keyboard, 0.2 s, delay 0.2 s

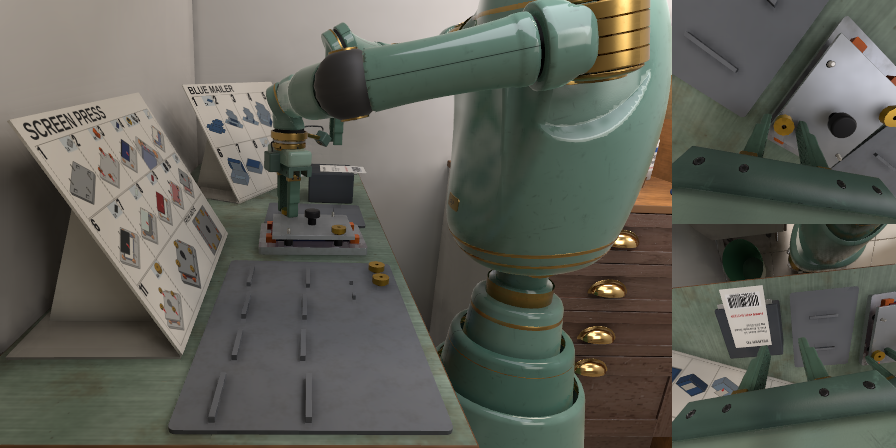R 8 172 1177, 0 100 0, 19 0 -98, 40. L -82 280 948, 0 100 0, 47 0 -88, 36. Base. Camera 334, 2 31 95, 100 -5 0

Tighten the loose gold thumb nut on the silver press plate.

L> x14
